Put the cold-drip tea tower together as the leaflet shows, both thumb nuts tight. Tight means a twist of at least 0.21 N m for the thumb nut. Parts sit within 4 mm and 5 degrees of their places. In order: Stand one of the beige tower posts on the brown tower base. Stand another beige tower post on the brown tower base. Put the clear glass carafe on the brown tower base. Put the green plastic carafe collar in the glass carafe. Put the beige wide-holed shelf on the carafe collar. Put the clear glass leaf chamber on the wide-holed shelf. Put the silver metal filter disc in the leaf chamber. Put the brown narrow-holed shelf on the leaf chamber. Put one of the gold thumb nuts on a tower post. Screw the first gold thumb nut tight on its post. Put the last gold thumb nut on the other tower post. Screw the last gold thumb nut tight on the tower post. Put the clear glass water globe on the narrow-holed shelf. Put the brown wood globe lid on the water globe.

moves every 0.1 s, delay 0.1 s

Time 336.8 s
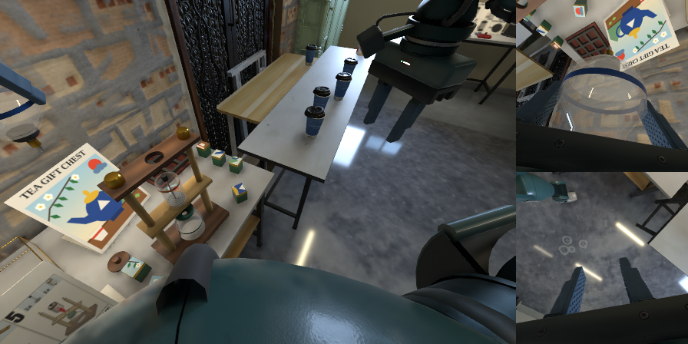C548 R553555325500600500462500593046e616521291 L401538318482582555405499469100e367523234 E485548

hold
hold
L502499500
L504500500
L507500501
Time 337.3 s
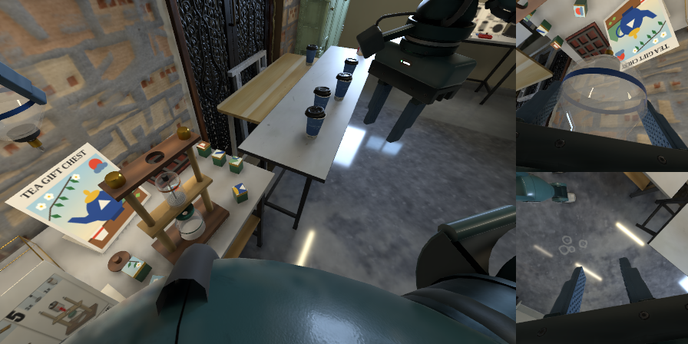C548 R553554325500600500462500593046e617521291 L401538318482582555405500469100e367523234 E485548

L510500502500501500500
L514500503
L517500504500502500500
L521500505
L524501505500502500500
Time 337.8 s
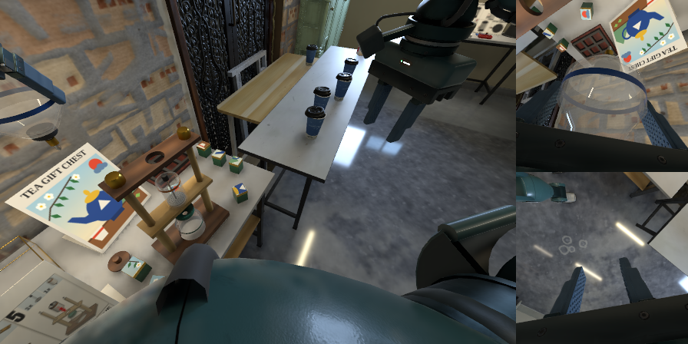C548 R553554325500600500462500593046e617521291 L407539319483582555404499471100e368521239 E485548

L528501506500502500500
L531501507501502500500
L534501508501503500500e512490523
L535501508500503499500e514490524
L534501508500503499500e515492524
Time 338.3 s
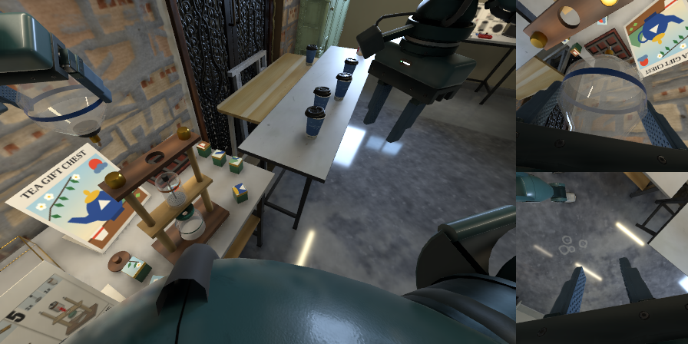C548 R553555325500600500462500593046e616521291 L423540323485582556403499475100e373518250 E485548

L531502507e515493522
L527504506500502500500e514494519
L522507505500502500500
L516512503500502500500
L510515502
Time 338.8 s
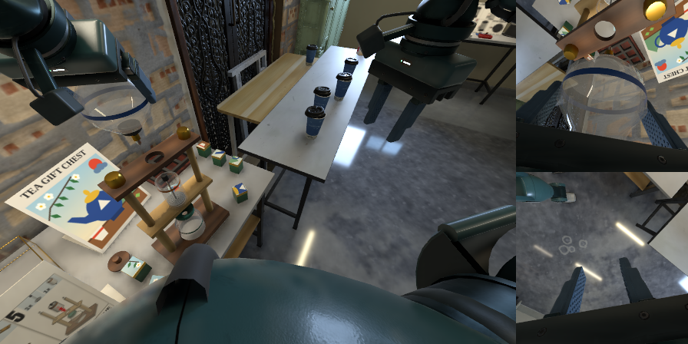C548 R553554325500600500462500593046e616521291 L440543327488582556402500479100e381514262 E485548

L506517501
L503518500
L501517499
L500516499
L500514500
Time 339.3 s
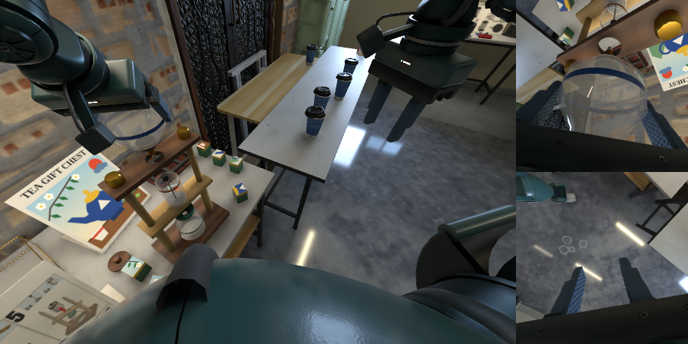C548 R553554325500600500462500593046e616521291 L442553328488582556402500480100e382518265 E485548

L500511500
L500507500
L500504499
hold
hold
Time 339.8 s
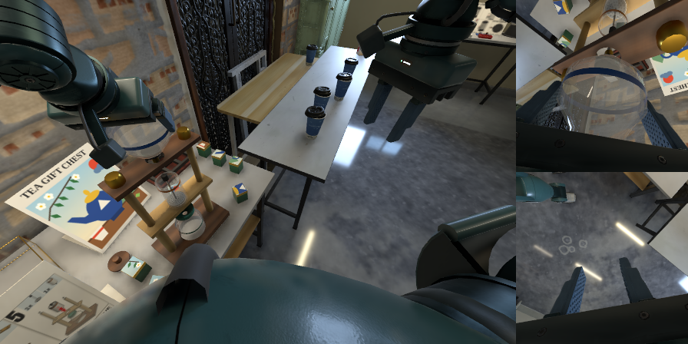C548 R553554325500600500462500593046e616521291 L442558328488582556402500480100e381521265 E485548

hold
L499501501
L499503502
L500505501
L501504500
hold
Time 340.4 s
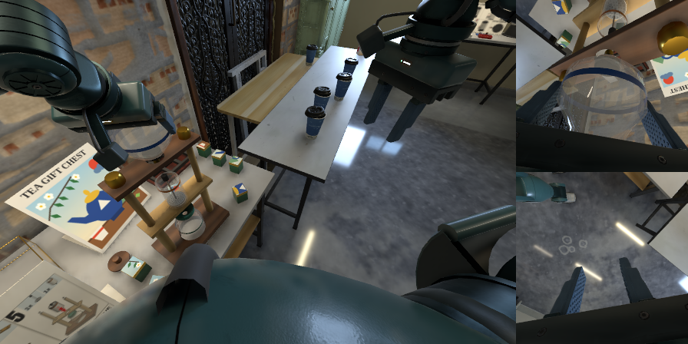C548 R553554325500600500462500593046e617521291 L442559328488582556402500479100e381522265 E485548

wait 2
L500500500
L500502500
L500503499
L499504499e499498498
L499505500
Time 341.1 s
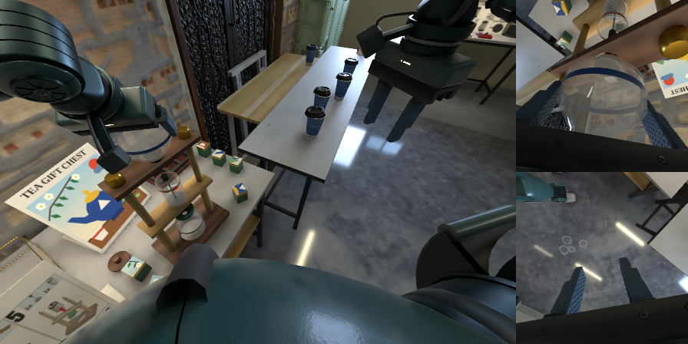C548 R553554325500600500462500593046e616521291 L442560328488582556402500480100e381523265 E485548

L500504500
L500504500
hold
L500501500
hold
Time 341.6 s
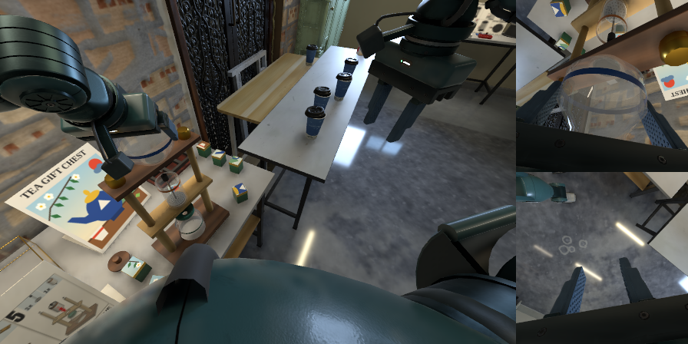C548 R553554325500600500462500593046e616521291 L442563328488582556402500480100e381523265 E485548

hold
L500500500
hold
hold
hold
L501501499
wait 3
L500501500500500500514
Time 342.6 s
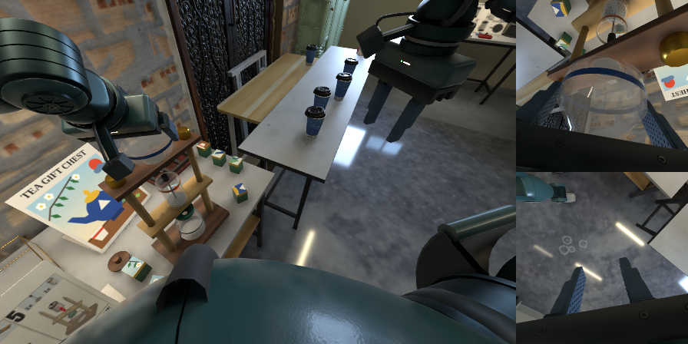C548 R553554325500600500462500593046e616521291 L442563328488582556402500479100e381523265 E485548

hold
hold
hold
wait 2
L500498499
L501495497
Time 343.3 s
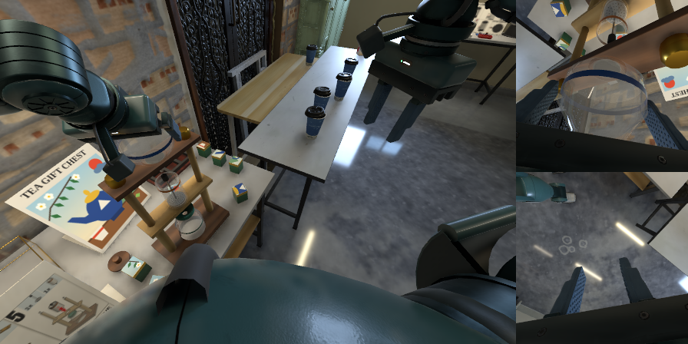C548 R553554325500600500462500593046e616521291 L442563328488582556402500479110e381523265 E485548

L501490493
L501485489
L502480486
L503478485
L503475483
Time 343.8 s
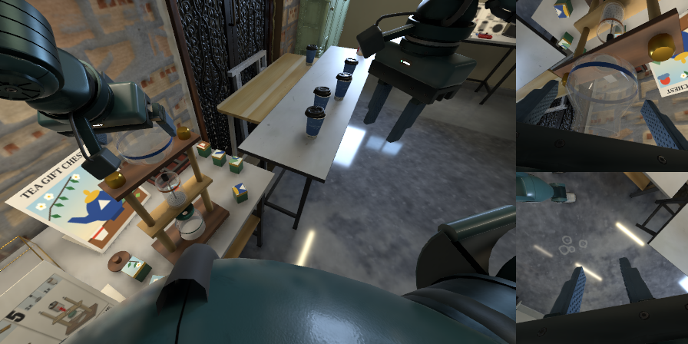C548 R553554325500600500462500593046e617521291 L443556323488582557402500479110e380520264 E485548

L502474481499499500497
L497477480498497498500
L491482479496495497493
L483491481493493495500
L478499484491490493494e487503480
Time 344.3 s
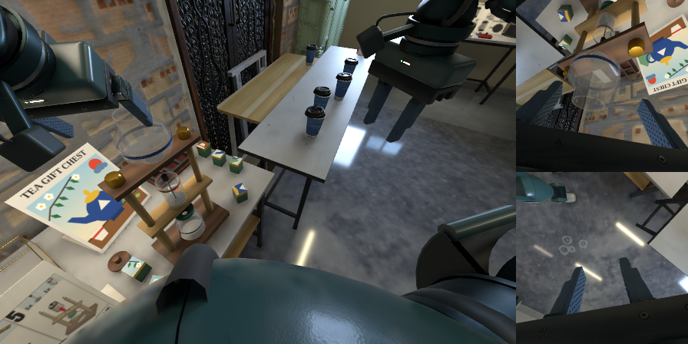C548 R553554325500600500462500593046e616521291 L441544312488584552403503474100e379514259 E485548

L474504485490489492500e486506477
L473505485490489492493
L474506486490489492500
L476507488491489492495
L478509491491489492500
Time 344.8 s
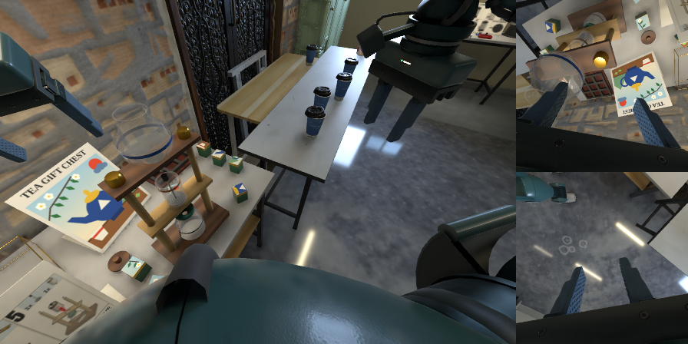C548 R553554325500600500462500593046e616521291 L427546304493594534412511454083e372518247 E485548

L479511494490488492496
L480513496490488492500
L481514498490489493495
L481514499491489493500
L480515500491489492496
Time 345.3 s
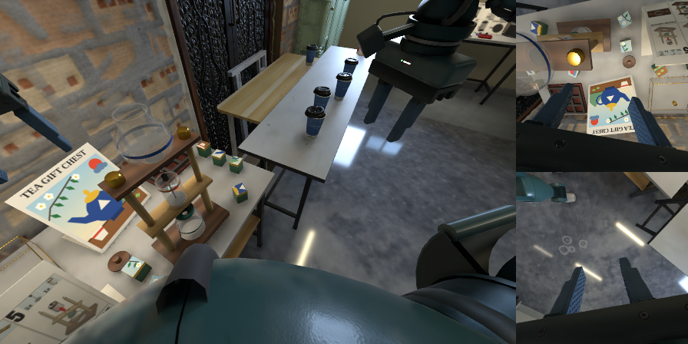C548 R553554325500600500462500593046e616521291 L416553301503599516426513434073e368524239 E485548

L480515501491489492500
L482515502491489492496
L483515502490489492500
L483515501490489492496
L484516501491489493500
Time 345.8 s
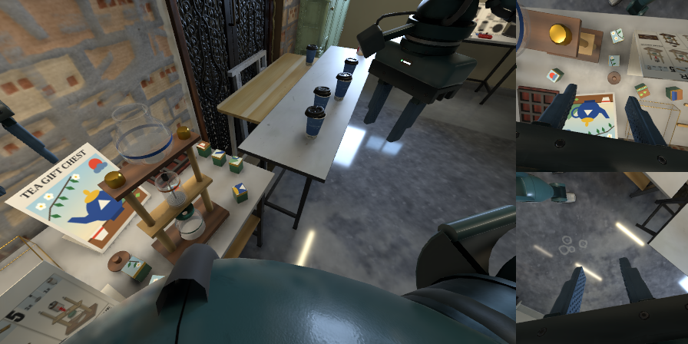C548 R553554325500600500462500593046e616521291 L406560301516599501442510419065e366529236 E485548

L486517501491489493495
L487517501491489492500
L488519501491490492497e499505498
L487524501493492495500e499505497
L486529501496495497496e499508496
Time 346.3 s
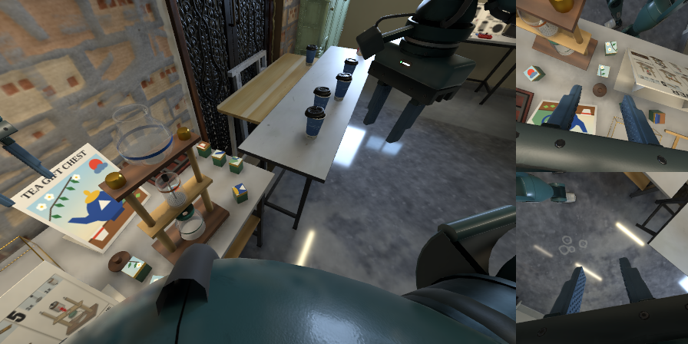C548 R553555325500600500462500593046e617522291 L398572302533594488463501407053e366534235 E485548

L486535501e499510497
L487539501500500500497e499510497
L489542500e500510498
L491543499500500500496e500511500
L492543499e500510498
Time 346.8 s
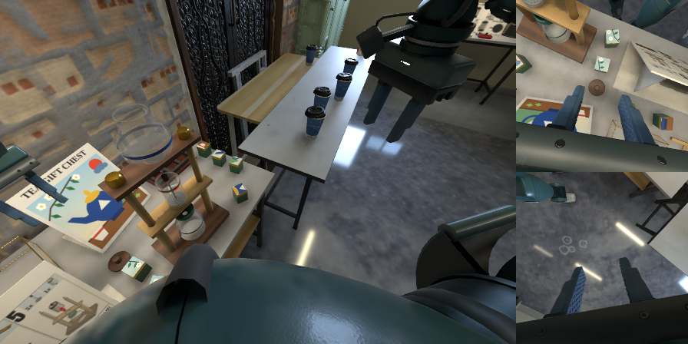C548 R553555325500600500462500593046e616521291 L391593302535593487466500406043e366538234 E485548

L493544498
L496544498
L498544499500500501496
L501545499
L502544499
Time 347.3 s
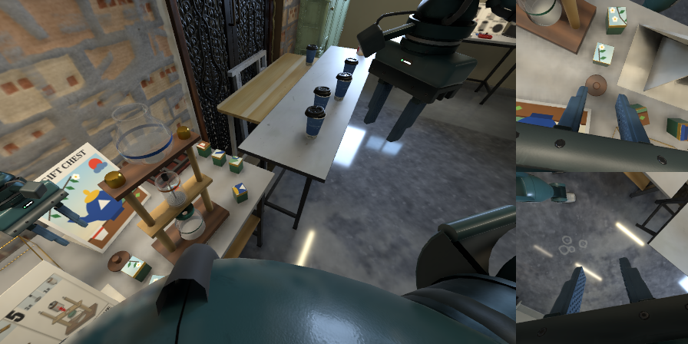C548 R553554325500600500462500593046e616521291 L388617301535593486466499406038e366545236 E485548

L503543498
L504541498
L504537498e505512508
L503532498e505511507
L504526498e504509506
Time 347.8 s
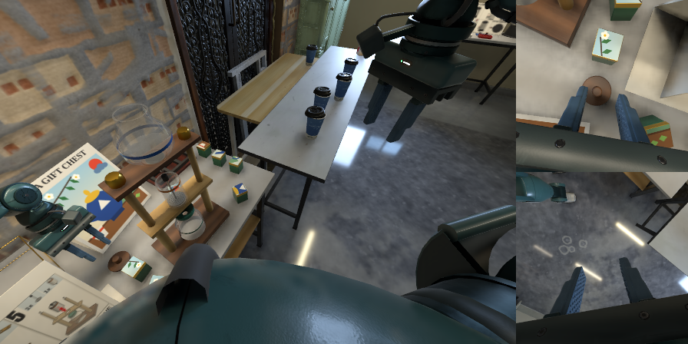C548 R553554325500600500462500593046e616521291 L390638300535593486466499406038e369553240 E485548

L503521499501500500497
L502513500
L501507500
hold
L500501500
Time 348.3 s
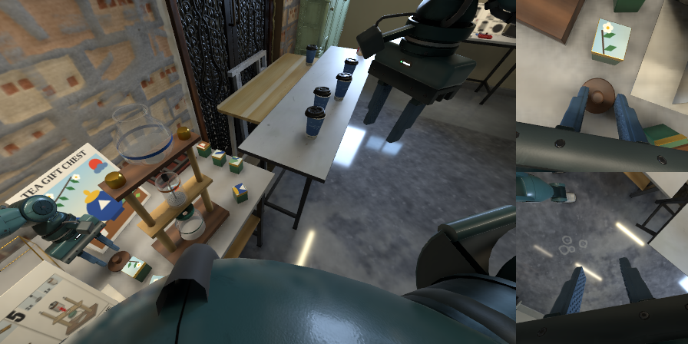C548 R553555325500600500462500593046e616521291 L391648299535593487466500406035e370557243 E485548

hold
hold
L500505501
L500510501
L500512502
L499512502
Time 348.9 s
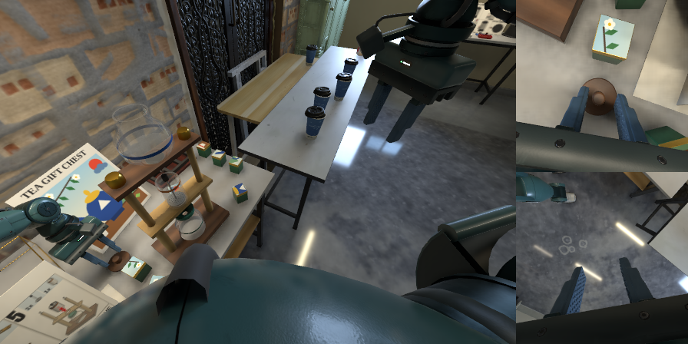C548 R553555325500600500462500593046e616521291 L392650300535593487466500406035e371559244 E485548

L500512501
L500511500
L500510500
L500509500
L500507500
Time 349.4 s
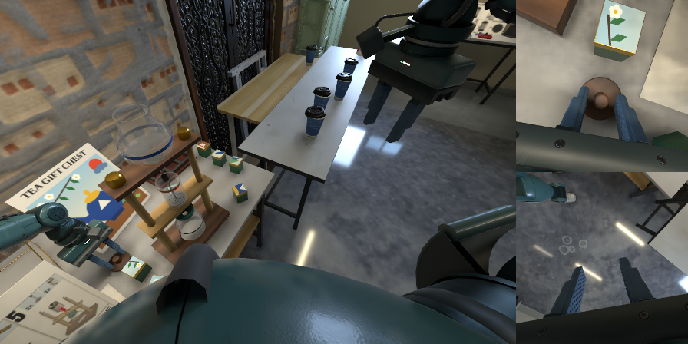C548 R553555325500600500462500593046e616521291 L391657300535593487466500406035e373562246 E485548

L500505500
hold
hold
hold
L500500500500500500475
hold
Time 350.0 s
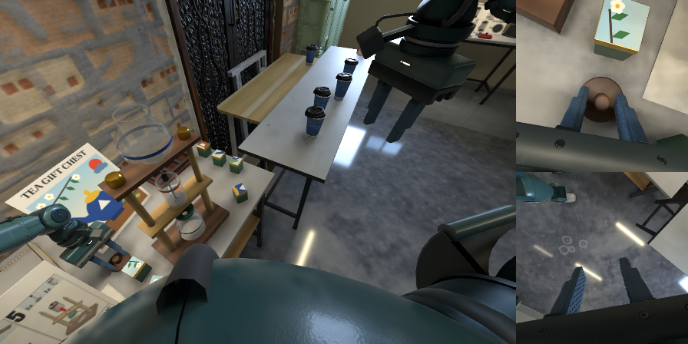C548 R553555325500600500462500593046e616521291 L391659300535593487466500406035e374564246 E485548

hold
hold
hold
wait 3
L500497500
L499494500
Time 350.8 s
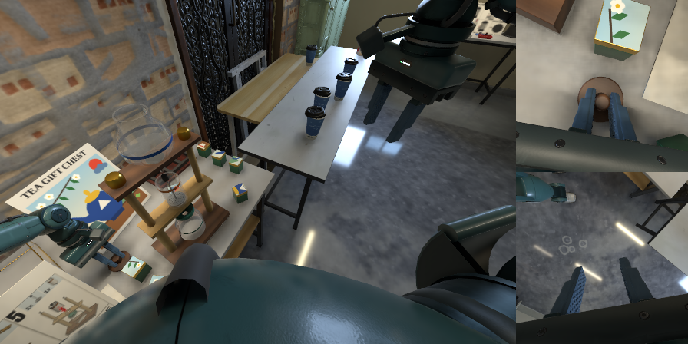C548 R553555325500600500462500593046e616521291 L391659300535593487466500406019e374564246 E485548

L499488500
L499482500
L499475500
L499470501e492482494
L497464502
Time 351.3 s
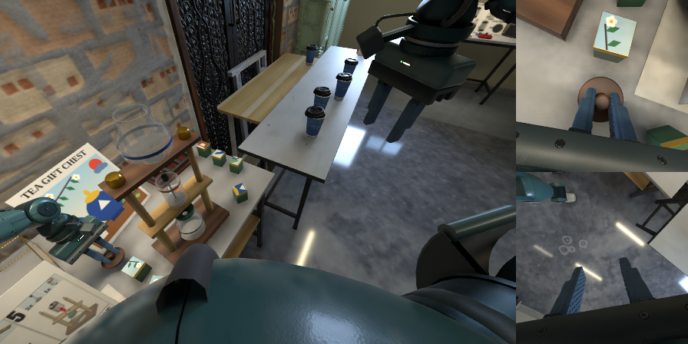C548 R553555325500600500462500593046e617521291 L391649300535593488466500406019e371559244 E485548

L497459503
L496456504
L496456504
L496456505
L497456505
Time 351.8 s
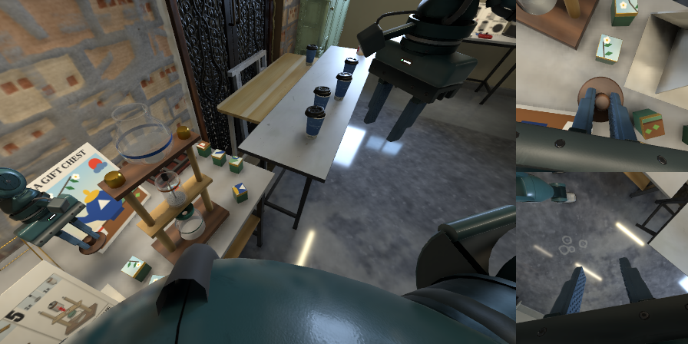C548 R553554325500600500462500593046e616521291 L389625302535593487466500406019e367549239 E485548

L499457505499499500500
L500457506499498500500e499486501
L503458508500496500500e499485501
L507459510500494500500e500488503
L509460511500493499500e500489504
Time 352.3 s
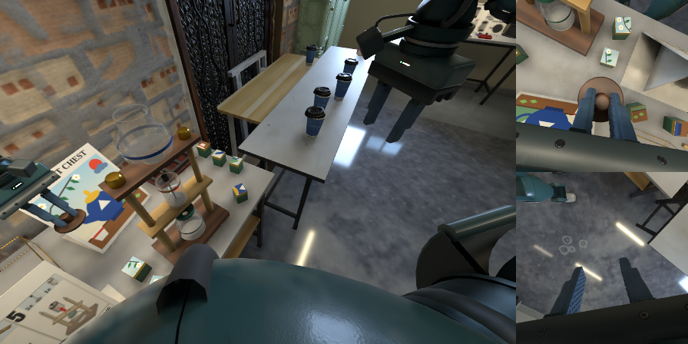C548 R553555324500600500462500593046e616521291 L389602306535593489471500404019e366542237 E485548

L511459513500493499500
L512459513500493500500
L512459513500493500500
L512459514500493500500
L511460514500493500500
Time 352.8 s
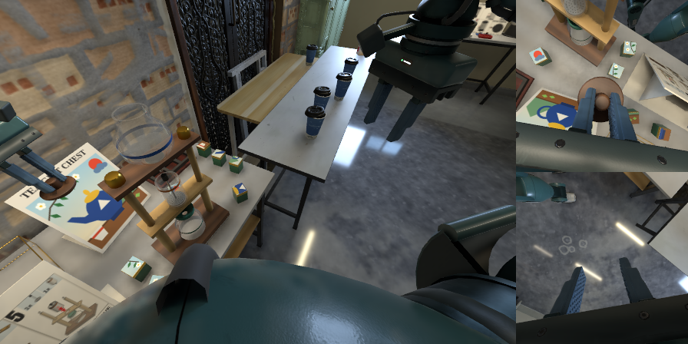C548 R553554325500600500462500593046e616521291 L395579313537593494484500401019e367535241 E485548

L511460515500493500500
L511460515500493500500
L512460514500493500500e508481515
L514460514500493500500
L518461513500492500500
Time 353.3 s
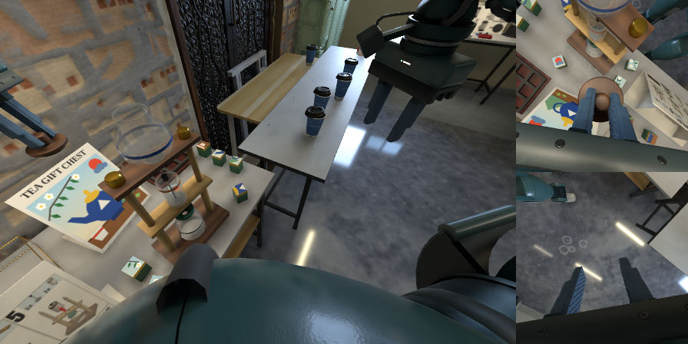C548 R553554325500600500462500593046e616521291 L402556321537593499498500400019e371527249 E485548

L523464512500493500500
L528469510500495500500
L533473508
L537479505500499500500
L539485502e511488510
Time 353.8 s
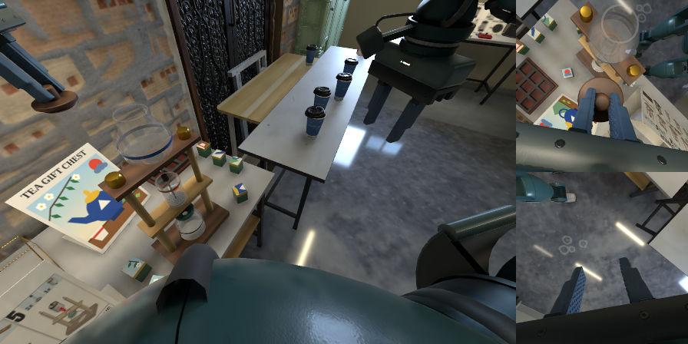C548 R553555325500600500462500593046e616521291 L417539327537593502507499400019e377519258 E485548

L540488500e511488510
L539490500e512490511
L535492500
L530494500
L522500500
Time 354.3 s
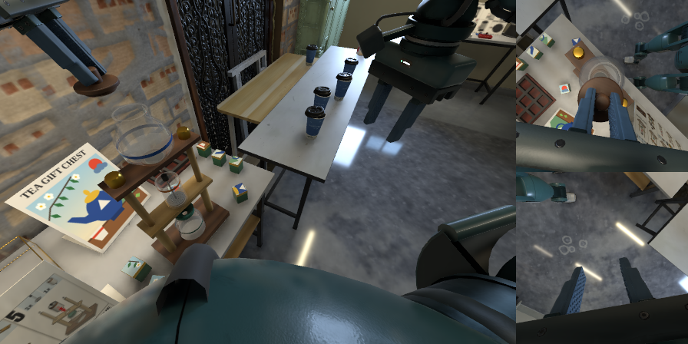C548 R553554325500600500462500593046e616521291 L437533327536593502507499400019e384512265 E485548

L514507500
L507512501
L502514501
L500512500
L500508499
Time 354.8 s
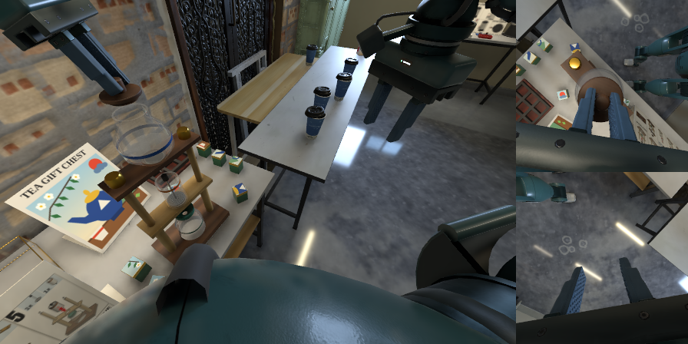C548 R553554325500600500462500593046e616521291 L443538327537593502507499400019e385514267 E485548

L500504500
hold
hold
hold
L501502498
L502504497
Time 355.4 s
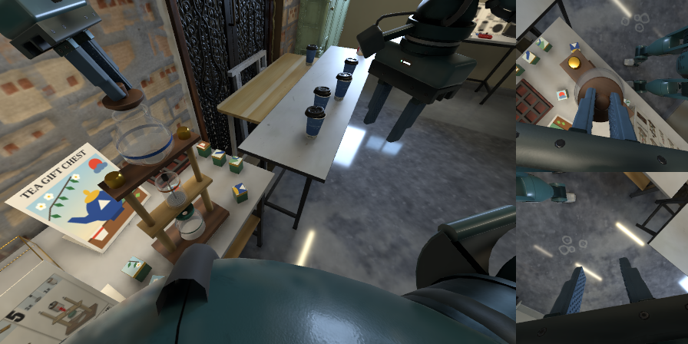C548 R553554325500600500462500593046e616521291 L443539327537593502507499400019e385515267 E485548

L501505498
L500504500
hold
L500501500
hold
